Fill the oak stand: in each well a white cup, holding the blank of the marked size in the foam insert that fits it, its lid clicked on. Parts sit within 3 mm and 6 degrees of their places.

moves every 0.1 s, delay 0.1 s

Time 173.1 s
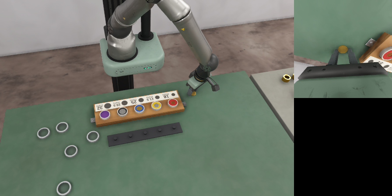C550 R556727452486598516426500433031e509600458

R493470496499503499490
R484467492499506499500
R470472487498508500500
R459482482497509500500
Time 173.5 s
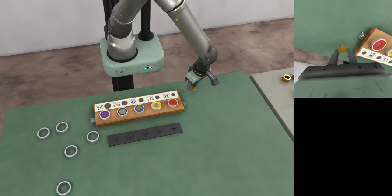C550 R553715450487598515423500437030e501593463

R453491479497509499500
R451497479498509499500
R451500479498510499500
R451500480497510499500
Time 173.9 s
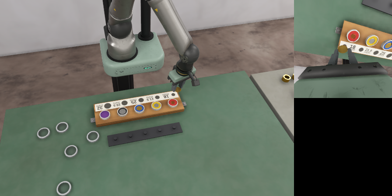C550 R533710441491599513415499448030e488586469

R451500480497509499500
R450500480497509500500
R450500481497510500500
R450500483497510499500
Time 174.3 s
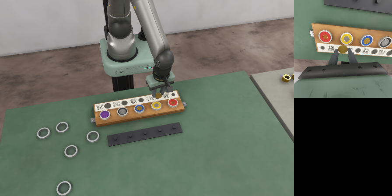C550 R511710432494599510408498461030e479583473

R450500482497509499500
R450500483497509499500
R450500483497510499500
R449500484497510500500
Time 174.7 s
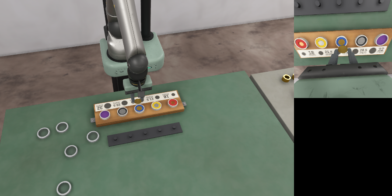C550 R489710424498600506403499476030e471582475

R449500484497509500500
R451501485497509499500
R456505488497508499500
R463508490498507500500
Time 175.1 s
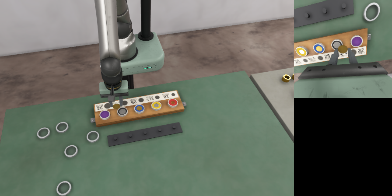C550 R466710417500600502400500490030e464582474

R478512494
R492515498
R499510499
R500504500
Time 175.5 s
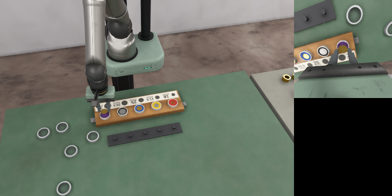C550 R455715414500600500400500496030e460585469

hold
hold
R501503500
R501506499
